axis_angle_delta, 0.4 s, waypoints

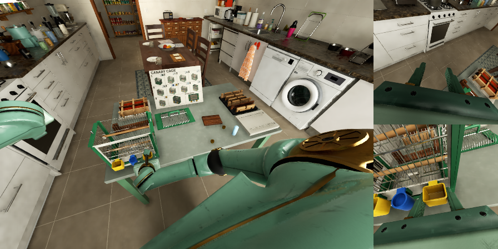R 489 -42 80, 79 -21 -57, -25 -97 0, 48. L 623 258 374, 71 41 -57, 50 -86 1, 50. Base. Head -33 47. Camera 103 -42 695, 57 -36 -74, -54 -84 0

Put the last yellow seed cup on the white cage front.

right position: 0.0 0.0 -0.1; rotation: 0.64 0.77 -0.01 0.3; gripper: 6.3
left position: 0.0 0.0 0.0
base: 0.0 0.0 0.0
